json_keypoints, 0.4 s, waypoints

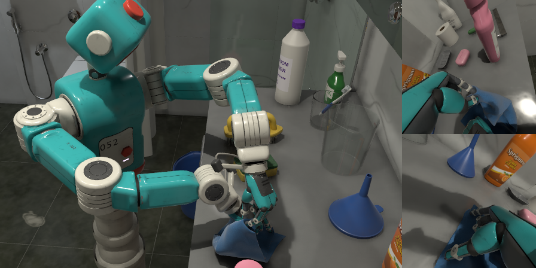R 422 123 11, -17 30 -94, 91 42 -3, 45, tips 9 -6 82, 11 69 82, 4 29 49, -6 26 43, -14 26 39. L 474 41 124, -18 -26 -95, -98 0 19, 0, tips 8 -26 81, 11 -36 82, 4 -30 42, -6 -28 37, -14 -28 34. Camera 789 -336 654, -62 53 -58, 65 76 1
{"right": {"points": [442.0, 87.6, 123.3, 392.4, 109.9, 11.5, 451.3, 137.1, 9.6], "thumb": [9.5, -5.7, 81.8], "index": [10.7, 69.2, 81.9], "middle": [4.4, 28.9, 48.5], "ring": [-6.3, 26.3, 43.2], "little": [-14.4, 25.7, 39.0]}, "left": {"points": [495.3, 73.1, 237.8, 463.9, 41.4, 125.9, 483.6, 41.3, 122.2], "thumb": [7.7, -26.0, 81.4], "index": [11.1, -35.7, 81.7], "middle": [4.2, -29.5, 41.8], "ring": [-6.2, -28.0, 37.0], "little": [-14.1, -27.8, 33.9]}}

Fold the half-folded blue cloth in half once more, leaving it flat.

{"right": {"points": [443.7, 89.4, 121.5, 390.3, 109.8, 9.9, 456.5, 140.4, 7.7], "thumb": [9.4, -12.4, 79.0], "index": [9.7, 72.2, 80.3], "middle": [4.4, 28.9, 48.3], "ring": [-6.3, 26.3, 42.4], "little": [-14.2, 25.6, 38.1]}, "left": {"points": [494.7, 73.7, 238.3, 463.9, 41.7, 126.3, 483.6, 41.9, 122.7], "thumb": [11.5, -38.9, 76.3], "index": [12.5, -25.6, 77.4], "middle": [4.1, -29.6, 41.8], "ring": [-6.3, -27.6, 37.3], "little": [-13.7, -26.9, 34.0]}}
